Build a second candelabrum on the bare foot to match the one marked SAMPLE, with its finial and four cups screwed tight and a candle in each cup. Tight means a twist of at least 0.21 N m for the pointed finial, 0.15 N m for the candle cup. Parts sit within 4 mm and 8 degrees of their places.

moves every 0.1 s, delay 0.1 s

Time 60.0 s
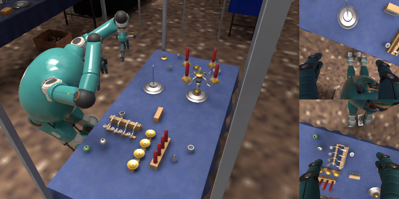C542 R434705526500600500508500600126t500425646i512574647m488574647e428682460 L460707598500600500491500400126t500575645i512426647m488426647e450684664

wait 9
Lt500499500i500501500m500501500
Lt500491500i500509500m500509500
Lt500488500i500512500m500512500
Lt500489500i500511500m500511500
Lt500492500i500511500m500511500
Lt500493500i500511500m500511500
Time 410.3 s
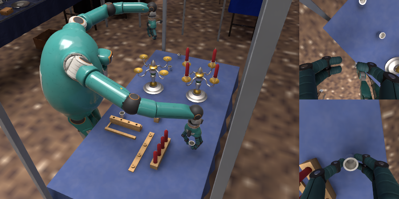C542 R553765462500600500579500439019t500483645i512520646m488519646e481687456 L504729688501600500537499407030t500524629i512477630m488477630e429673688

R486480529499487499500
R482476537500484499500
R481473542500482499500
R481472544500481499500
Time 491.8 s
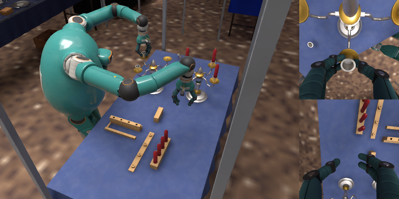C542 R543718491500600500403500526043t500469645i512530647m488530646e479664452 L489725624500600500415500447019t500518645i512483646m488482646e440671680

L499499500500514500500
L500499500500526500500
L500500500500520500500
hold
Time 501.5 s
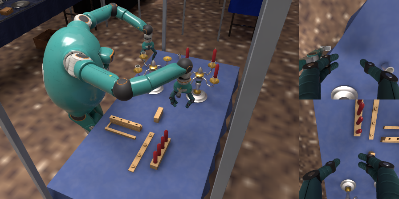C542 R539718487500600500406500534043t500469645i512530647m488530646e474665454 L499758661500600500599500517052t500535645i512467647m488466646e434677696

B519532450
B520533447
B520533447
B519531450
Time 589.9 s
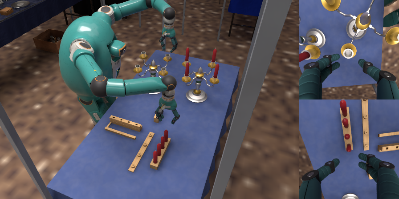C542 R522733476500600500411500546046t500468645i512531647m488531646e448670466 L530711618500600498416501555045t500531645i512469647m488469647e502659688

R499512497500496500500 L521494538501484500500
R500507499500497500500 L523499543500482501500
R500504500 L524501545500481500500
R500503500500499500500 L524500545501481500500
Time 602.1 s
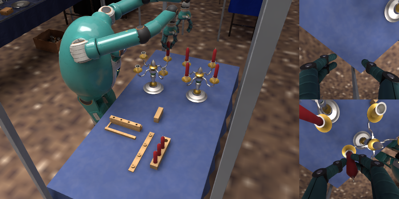C542 R531707615495600497409494458010t500487645i512512646m488516646e490656557 L560708676500600500403500474060t500539645i512462647m488462647e492658705

hold
hold
R500502500
R500504500499500499500
R500506500
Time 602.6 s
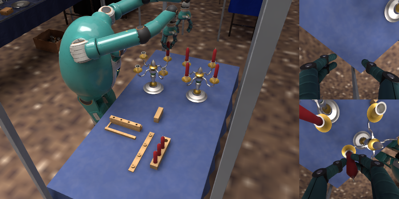C542 R531708615495600497409494458010t500487645i512512646m488516646e490656556 L560708676500600500403500474060t500539645i512462647m488462647e492658705

R499506501
R499506501
R500504501499500500500t500512495i500492497m500488495
R500502500t500504499i500497499m500496499
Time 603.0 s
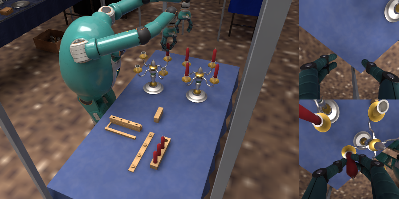C542 R530710615496600496409495459010t500487645i512512646m488516646e490657556 L560708676500600500403500474060t500539645i512462647m488462647e492658705

Rt500499500i500501500m500501500
Rt500498500i500502500m500502500
Rt500497500i500504500m500503500
Rt500496500i500505500m500504500
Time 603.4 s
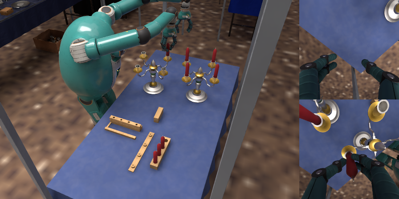C542 R530711616496600496409495459013t500485645i512513647m488518646e490657557 L560708676500600500403500474060t500539645i512462647m488462647e492658705

Rt500486500i500515500m500513500
Rt500488500i500513500m500511500
Rm500506500
Ri500504500
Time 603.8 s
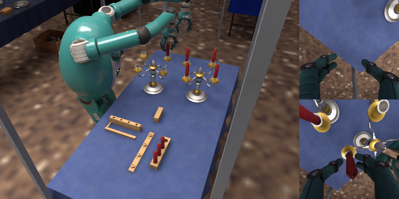C542 R530711615496600496409494459034t500474645i512524647m488527646e490657557 L560708676500600500403500474060t500539645i512462647m488462647e492658705

Ri500501500
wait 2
R501498498
R503496494
R505493489
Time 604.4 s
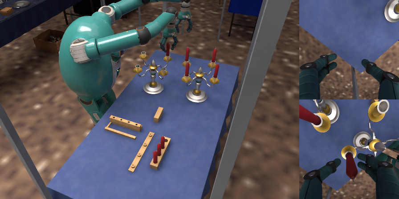C542 R531711615496600496409494459040t500471645i512528647m488528646e490657557 L560708676500600500403500474060t500539645i512462647m488462647e492658705

R506491484
R505491475500502500500
R503493466500503499500t500497500i500503500m500503500
R499497457501505499500
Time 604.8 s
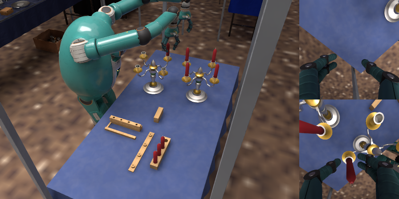C542 R533707608496600496409495460040t500471645i512528647m488528646e491655551 L560708676500600500403500474060t500539645i512462647m488462647e492658705

R496501450501506499500t500497500
R495503446501507499500
R495503446500507499500
R494503446500507500500
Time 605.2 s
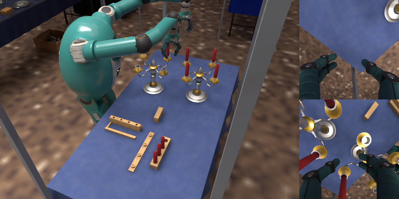C542 R532707587498600497405497467045t500468645i512531647m488531646e491655527 L560708676500600500403500474060t500539645i512462647m488462647e492658705

R493504447500507500500
R492507447500507499500
R491510446500507499500
R490512446500507500500
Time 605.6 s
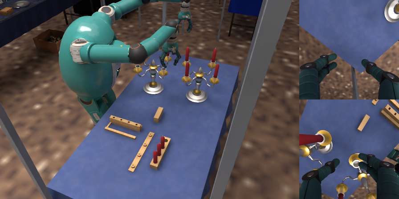C542 R529709564500600498403499478046t500468645i512531647m488531646e485656505 L560708676500600499403500474060t500539645i512462647m488462647e492658705

R490513447500507500500
R491513447500507499500
R491513447500507499500
R491514447500507500500
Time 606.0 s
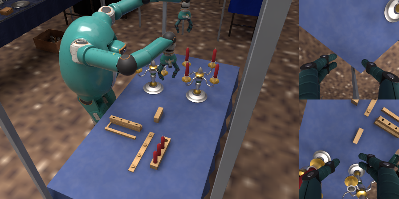C542 R525714540501600498401501488046t500468645i512531647m488531646e473659487 L560708676500600500403500474060t500539645i512462647m488462647e492658705

R491516447500506500500
R493516448500506500500
R494516448500505500500
R495517448500504500500
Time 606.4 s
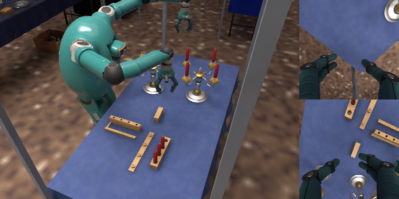C542 R522721517501600499400501498046t500468645i512531647m488531646e460661474 L560708676500600500403500474060t500539645i512462647m488462647e492658705

R495517447500504500500
R495516448500504500500
R494516449500505500500
R495516452500504501500
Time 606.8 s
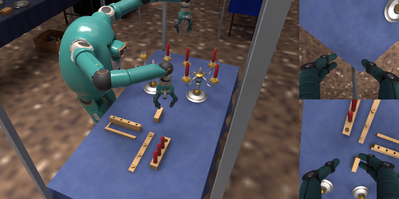C542 R520728494501600499400501504046t500468645i512531647m488531646e450663467 L560708676500600500403500474060t500539645i512462647m488462647e492658705

R496515454500504500500e489501495
R497513459500503500500
R498510464500503500500
R498511471
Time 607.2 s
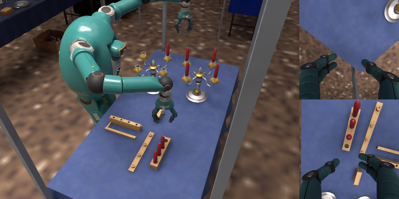C542 R518735474501600500401501510046t500468645i512531647m488531646e444664464 L560708676500600500403500474060t500539645i512462647m488462647e492658705

R499508478500502500500
R499505485
R499504490
hold
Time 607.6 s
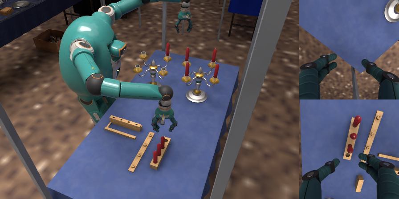C542 R517738464500600500401500513046t500468645i512531647m488531646e444666464 L560708676500600500403500474060t500539645i512462647m488462647e492658705

R500501498
hold
hold
hold
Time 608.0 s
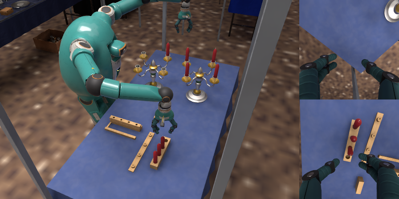C542 R517739463500600500401500513046t500468645i512531647m488531646e444667464 L560708676500600500403500474060t500539645i512462647m488462647e492658705

R500506501
R500513501
R499522500500501500500
R499528500
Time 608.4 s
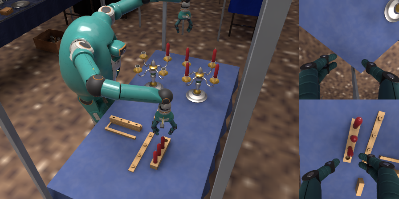C542 R517743463500600500401500513046t500468645i512531647m488531646e444668464 L560708676500600500403500474060t500539645i512462647m488462647e492658705

R499529500
R499526500
R499521499
R499518499
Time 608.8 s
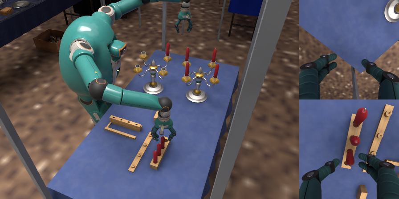C542 R516755463500600500401500514046t500468645i512531647m488531646e445673464 L560708676500600500403500474060t500539645i512462647m488462647e492658705

R500514499
R500512500
R500508501
R500504500
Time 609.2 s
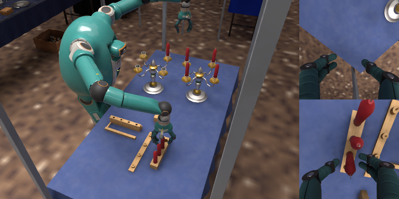C542 R516761463500600500401500514046t500468645i512531647m488531646e446676465 L560708676500600500403500474060t500539645i512462647m488462647e492658705

hold
hold
Rt500504500i500496500m500496500
Rt500505500i500495500
Ri500495500m500495500
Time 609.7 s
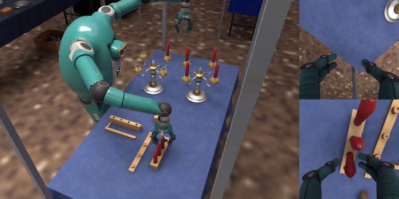C542 R516761463500600500401500514043t500470645i512529647m488530646e446677465 L560708676500600500403500474060t500539645i512462647m488462647e492658705

Rt500505500i500495500m500495500
Rt500505500i500495500m500496500
Rt500505500i500495500m500496500
Rt500505500i500495500m500496500
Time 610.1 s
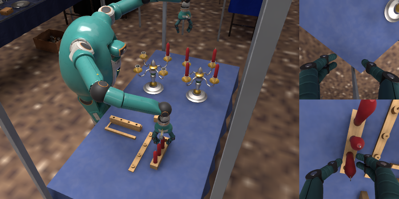C542 R516761462500600500401500514031t500476645i512523647m488524646e446677465 L560708676500600500403500474060t500539645i512462647m488462647e492658705

Rt500505500i500495500m500496500
Rt500504500i500495500m500496500
Rt500505500i500495500m500496500
Rt500504500i500495500m500496500
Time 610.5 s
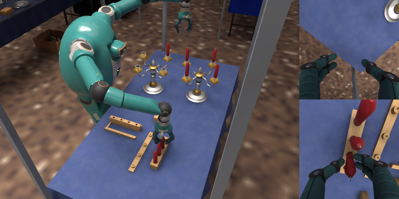C542 R516761462500600500401500514021t500481645i512518647m488520646e446677465 L560708676500600500403500474060t500539645i512462647m488462647e492658705

Rt500504500i500495500m500496500
Rt500505500i500495500m500496500
Rt500499500i500499500m500496500
Rt500501499i500498499m500501500
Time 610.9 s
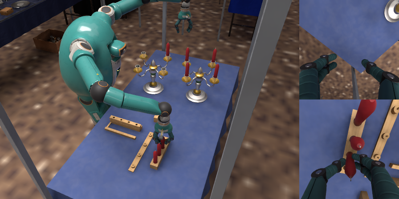C542 R516761462500600500401500514014t500485646i512514647m488516647e446677465 L560708676500600500403500474060t500539645i512462647m488462647e492658705

Rt500510496i500492497m500494498
Rt500520491i500485494m500487495
R501499501t500526487i500480491m500481492
R501497501t500523488i500480491
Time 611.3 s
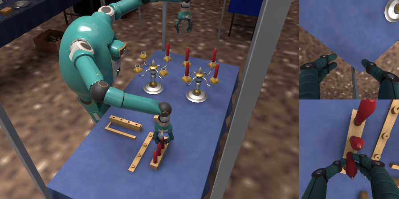C542 R516761462500600500401500514010t500487645i512513647m488515646e446677465 L560708676500600500403500474060t500539645i512462647m488462647e492658705

R500494501t500520490i500481492m500483493
R500491500t500515493i500485494m500487495
R500487500
R499483500
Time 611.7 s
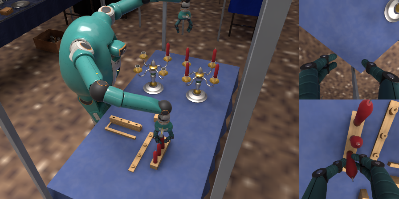C542 R517758463500600500401500514010t500487645i512513647m488515646e446676465 L560708676500600500403500474060t500539645i512462647m488462647e492658705

R499481500
R500482500
R500487500
R500492499
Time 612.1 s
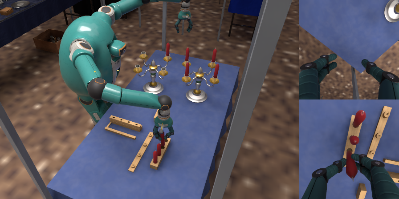C542 R516750463500600500401500514010t500487645i512513647m488515646e444672464 L560708676500600500403500474060t500539645i512462647m488462647e492658705

R500495499
hold
R500499500
hold
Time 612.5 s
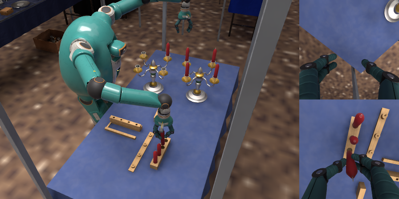C542 R516749463500600500401500514010t500487645i512513647m488515646e444671464 L560708676500600500403500474060t500539645i512462647m488462647e492658705

hold
R498496509
R496492520500499500500
R495486533500499499500
R493481543500498499500
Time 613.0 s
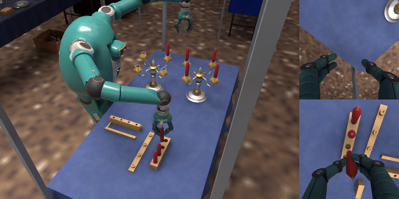C542 R515746468500600500401500513010t500487645i512513647m488515646e443670463 L560708676500600500403500474060t500539645i512462647m488462647e492658705

R492478548e498485500
R491478550501498500500t500517492i500484493m500486494
R491478551501498500500t500519491i500482492m500484493
R492478551500498499500t500521489i500480491m500482492
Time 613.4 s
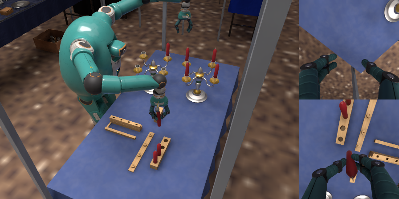C542 R511737489502600500401502510010t500487645i512513647m488515646e442664463 L560708676500600500403500474060t500539645i512462647m488462647e492658705

R492480551500498500500t500522489m500481492
R491480552501498500500t500520490i500482492m500483493
R490479552501498500500t500515493i500485494m500487495
R490479551501498500500
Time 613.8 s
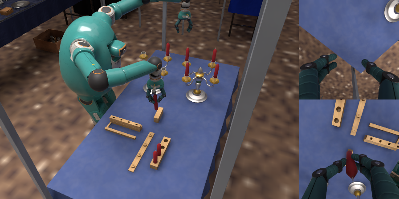C542 R507728512503600500400503507010t500487645i512513647m488514646e446662466 L560708676500600500403500474060t500539645i512462647m488462647e492658705

R491478551500497499500e524491515
R492477551e527489518
R492477551501498500500
R492479551501498500500
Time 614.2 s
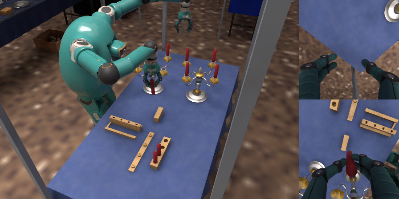C542 R504718534504600500400504504010t500487645i512513647m488514646e457658472 L560708676500600500403500474060t500539645i512462647m488462647e492658705

R492480551500497500500
R492481551500497500500
R492482553501497501500
R492482554501496502500
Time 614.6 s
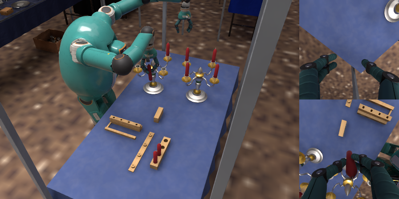C542 R500709557505600500400505500010t500487645i512513647m488515646e470655484 L560708676500600500403500474060t500539645i512462647m488462647e492658705

R492483555500495502500e527486545
R492484554500496501500e524485547
R492484553501496501500
R493486552501495502500
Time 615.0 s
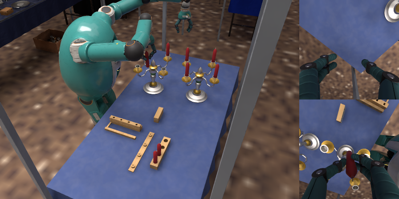C542 R496702580502600500400502493010t500487645i512513647m488515646e482649504 L560708676500600500403500474060t500539645i512462647m488462647e492658705

R494486553500495502500
R494490553500496502500
R494496552500496502500
R495500549500495502500t500517493m500486494
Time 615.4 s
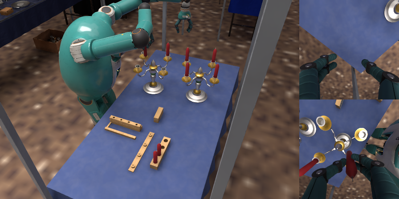C542 R493697603499600500401499487010t500487645i512513647m488515646e488645526 L560708676500600500403500474060t500539645i512462647m488462647e492658705

R496502542500496501500
R496503535500497501500t500519491i500483492m500484493
R497503527500498501500t500518491i500484493m500485493
R497503521500498500500t500516493i500486494m500487494
